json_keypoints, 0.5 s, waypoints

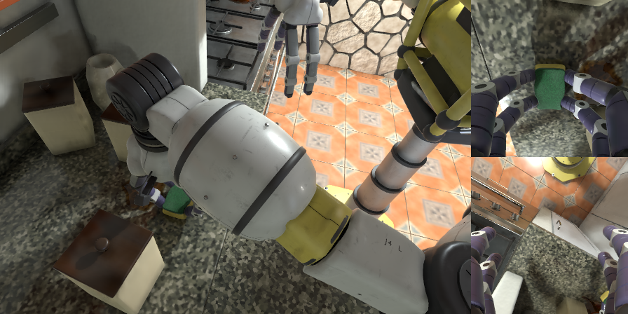R 572 0 1068, 0 0 -100, -33 94 0, 202, tips 29 -117 235, 29 116 235, -29 116 235, -29 -116 235. L 821 402 938, -3 -9 -100, 97 -23 -1, 48, tips 29 37 234, 29 -37 234, -29 -36 235, -29 36 234. Camera 700 756 1538, -1 -63 -78, -100 -6 6
{"right": {"points": [571.5, -0.4, 1188.3, 608.2, -105.1, 1068.4, 535.0, 104.2, 1068.2], "thumb": [29.5, -116.6, 234.7], "index": [29.5, 116.4, 234.7], "middle": [-29.5, 116.4, 234.7], "ring": [-29.5, -116.4, 234.7]}, "left": {"points": [824.7, 412.6, 1057.8, 853.9, 394.2, 938.0, 787.9, 409.8, 938.7], "thumb": [29.5, 36.7, 234.2], "index": [29.5, -36.7, 234.4], "middle": [-29.5, -35.8, 234.5], "ring": [-29.5, 35.8, 234.4]}}

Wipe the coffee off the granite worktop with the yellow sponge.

{"right": {"points": [571.4, -0.5, 1188.3, 608.1, -105.2, 1068.3, 534.8, 104.1, 1068.3]}, "left": {"points": [837.4, 413.5, 1050.6, 862.8, 399.8, 931.0, 808.6, 408.6, 931.1], "thumb": [29.5, 35.1, 233.9], "index": [29.5, -35.6, 234.0], "middle": [-29.5, -34.7, 234.4], "ring": [-29.5, 34.4, 234.2]}}
